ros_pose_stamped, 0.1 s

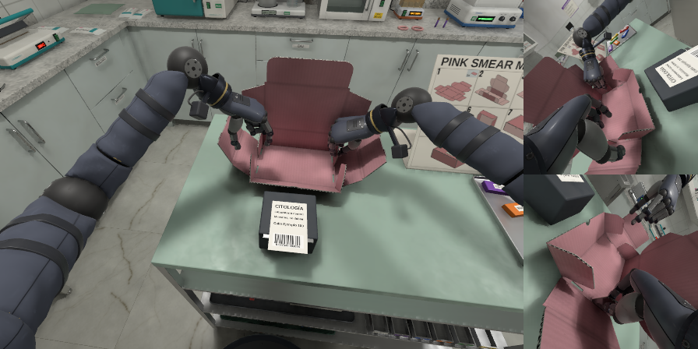R 616 -214 913, 27 -4 -96, 16 99 1, 0, tips 14 42 123, 17 52 125, 7 45 63, -10 43 56, -22 41 51. L 570 23 992, 3 -6 -100, -12 99 -6, 39, tips 15 -9 124, 15 -82 125, 6 -44 74, -10 -41 66, -21 -39 60. Base. Head 0 49. Camera 126 1 1381, 66 0 -75, 0 -100 0
right_pose: {position: {x: 0.6162, y: -0.2142, z: 0.9129}, orientation: {x: 0.079, y: 0.988, z: -0.008, w: 0.136}}
right_gripper: {position: 0.0000}
right_thumb: {thumb_x: 0.0141, thumb_y: 0.0415, thumb_z: 0.1233}
right_index: {index_x: 0.0165, index_y: 0.0524, index_z: 0.1252}
right_middle: {middle_x: 0.0067, middle_y: 0.0447, middle_z: 0.0631}
right_ring: {ring_x: -0.0100, ring_y: 0.0430, ring_z: 0.0557}
right_little: {little_x: -0.0217, little_y: 0.0414, little_z: 0.0509}
left_pose: {position: {x: 0.5696, y: 0.0234, z: 0.9915}, orientation: {x: -0.059, y: 0.998, z: -0.029, w: 0.015}}
left_gripper: {position: 0.0386}
left_thumb: {thumb_x: 0.0150, thumb_y: -0.0092, thumb_z: 0.1244}
left_index: {index_x: 0.0153, index_y: -0.0820, index_z: 0.1254}
left_middle: {middle_x: 0.0061, middle_y: -0.0437, middle_z: 0.0740}
left_ring: {ring_x: -0.0096, ring_y: -0.0407, ring_z: 0.0661}
left_little: {little_x: -0.0210, little_y: -0.0392, little_z: 0.0596}
base: {forward: 0.0000, left: 0.0000, turn_left: 0.000}
head: {pan: 0.002, tilt: 0.854}

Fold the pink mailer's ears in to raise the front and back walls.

right_pose: {position: {x: 0.6143, y: -0.2135, z: 0.9037}, orientation: {x: 0.076, y: 0.989, z: -0.010, w: 0.130}}
right_thumb: {thumb_x: 0.0267, thumb_y: 0.0796, thumb_z: 0.1003}
right_index: {index_x: 0.0255, index_y: 0.0143, index_z: 0.1002}
right_middle: {middle_x: 0.0066, middle_y: 0.0442, middle_z: 0.0631}
right_ring: {ring_x: -0.0102, ring_y: 0.0433, ring_z: 0.0555}
right_little: {little_x: -0.0213, little_y: 0.0413, little_z: 0.0509}
left_pose: {position: {x: 0.5709, y: 0.0247, z: 0.9775}, orientation: {x: -0.059, y: 0.998, z: -0.028, w: 0.013}}
left_gripper: {position: 0.0223}
left_thumb: {thumb_x: 0.0150, thumb_y: -0.0207, thumb_z: 0.1244}
left_index: {index_x: 0.0153, index_y: -0.0699, index_z: 0.1254}
left_middle: {middle_x: 0.0061, middle_y: -0.0437, middle_z: 0.0734}
left_ring: {ring_x: -0.0096, ring_y: -0.0407, ring_z: 0.0663}
left_little: {little_x: -0.0216, little_y: -0.0393, little_z: 0.0600}
head: {pan: 0.003, tilt: 0.852}
